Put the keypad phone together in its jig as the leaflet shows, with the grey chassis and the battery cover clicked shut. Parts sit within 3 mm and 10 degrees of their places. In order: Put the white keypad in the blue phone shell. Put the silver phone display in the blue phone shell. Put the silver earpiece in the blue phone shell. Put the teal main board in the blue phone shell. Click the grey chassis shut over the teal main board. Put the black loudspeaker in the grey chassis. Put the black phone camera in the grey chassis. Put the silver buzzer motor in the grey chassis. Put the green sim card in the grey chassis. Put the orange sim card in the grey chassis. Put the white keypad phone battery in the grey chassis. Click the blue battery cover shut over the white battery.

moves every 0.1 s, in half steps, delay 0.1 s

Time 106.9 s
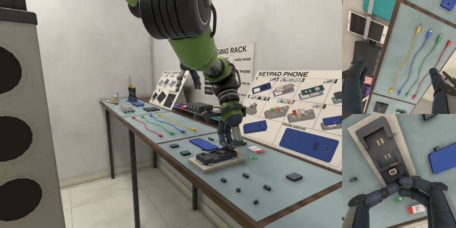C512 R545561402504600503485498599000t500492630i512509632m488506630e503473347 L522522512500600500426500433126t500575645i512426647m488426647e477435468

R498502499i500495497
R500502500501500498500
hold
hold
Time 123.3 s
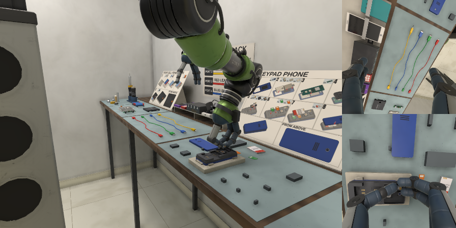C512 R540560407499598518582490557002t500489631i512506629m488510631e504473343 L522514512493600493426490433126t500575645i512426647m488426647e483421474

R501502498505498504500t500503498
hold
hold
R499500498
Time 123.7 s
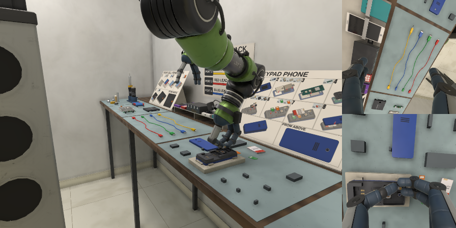C512 R540560407497598521581490557002t500489631i512506629m488510631e504473343 L522514512493600493426490433126t500575645i512426647m488426647e483421474

hold
R499500498
hold
hold
hold
R499500498
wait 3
R499498498
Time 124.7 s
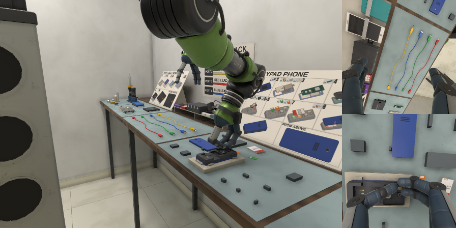C512 R540560407497598521581490557002t500489631i512506629m488510631e504473343 L522514512493600493426490433126t500575645i512426647m488426647e483421474

hold
Rt500504498m500497499
hold
hold
Rt500502499m500498499
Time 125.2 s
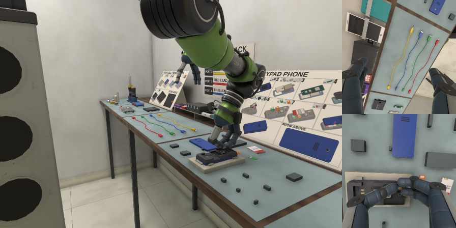C512 R540560406497598521581490557002t500489630i512506629m488511632e504473343 L522514512493600493426490433126t500575645i512426647m488426647e483421474

Rt500499500m500499499
Rt500498500i500502500m500501499
Rt500496500i500503500m500503499
Rt500495500i500506500m500505500
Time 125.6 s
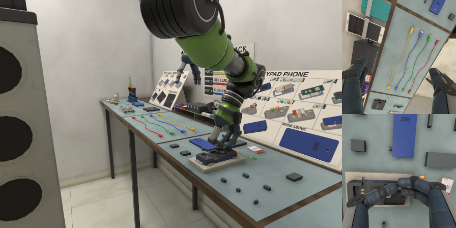C512 R540560406497598521581490557002t500489630i512506629m488510631e504473343 L522514512493600493426490433126t500575645i512426647m488426647e483421474

Ri500507501m500504500
Rt500498499m500502500
hold
hold
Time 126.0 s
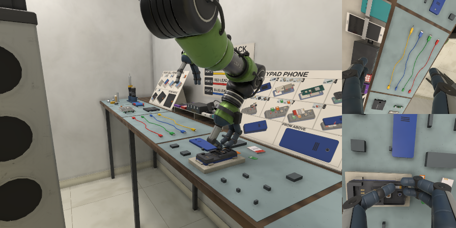C512 R540560406497598521581490557012t500484630i512512630m488515631e504473343 L522514512493600493426490433126t500575645i512426647m488426647e483421474

hold
R501494498498500501500
R504486499494500500500
R513480499488500499500
R521478498484500497500
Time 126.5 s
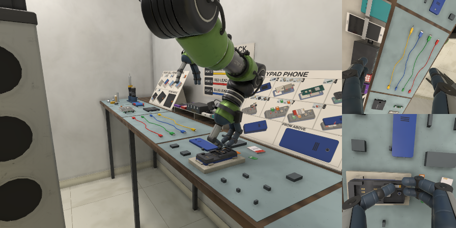C512 R541560406496598520582491557013t500484629i512514630m488515631e504473344 L522514512493600493426490433126t500575645i512426647m488426647e483421474

R535480495482500499500
R546484492482502499500
R553490490484502499500
R557498491484502497500
